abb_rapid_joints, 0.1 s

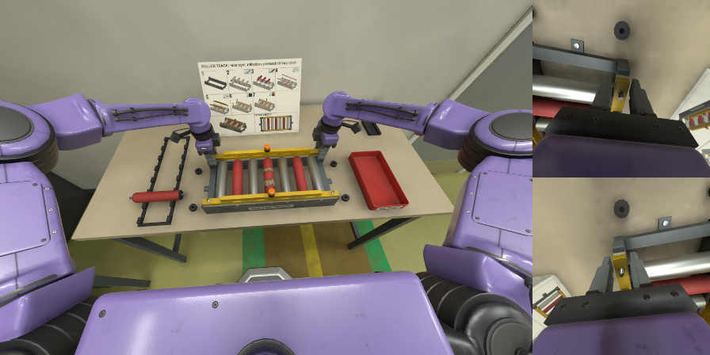R joints 110 40 54 85 -48 -83 -30, 569 -246 76, 0 0 -100, -100 -1 0, 32. L joints 116 26 44 84 -39 -73 -28, 567 172 75, 0 0 -100, 100 1 0, 32. Torso joints 760. Base. Head -4 57. Camera 120 -5 612, 54 -4 -84, -6 -100 0
T_ROB_R: MoveAbsJ [110.4,39.9,53.9,85.1,-47.8,-82.6,-29.9], vmax, fine, tool0;
T_ROB_R: g_MoveTo 31.6;
T_ROB_L: MoveAbsJ [116.4,25.6,44.1,84.4,-39.3,-73.0,-27.9], vmax, fine, tool0;
T_ROB_L: g_MoveTo 32.0;
Set_torso [760.0];
Set_base [0.0,0.0,0.0];
Set_head [-3.7,57.3];

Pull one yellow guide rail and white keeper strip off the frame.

T_ROB_R: MoveAbsJ [110.3,39.9,53.9,85.1,-47.8,-82.6,-29.9], vmax, fine, tool0;
T_ROB_R: g_MoveTo 0.0;
T_ROB_L: MoveAbsJ [116.5,25.6,44.2,84.4,-39.1,-73.1,-27.9], vmax, fine, tool0;
T_ROB_L: g_MoveTo 0.0;
